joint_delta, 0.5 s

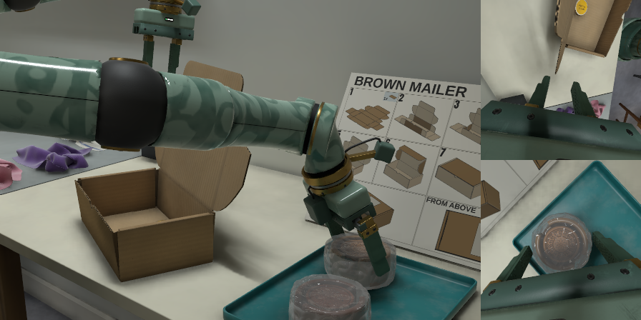R joints 94 23 -100 42 100 -64 50, 744 -286 829, 41 -5 -91, -14 -99 0, 110. L joints 116 18 -99 47 156 -129 -14, 620 190 1038, -15 -5 -99, -99 0 15, 39. Torso joints 255. Base. Camera 220 -890 1196, 46 84 -28, 88 -47 0

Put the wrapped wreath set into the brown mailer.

R487485506468500511480500 L500500500499500500500500 B500500500
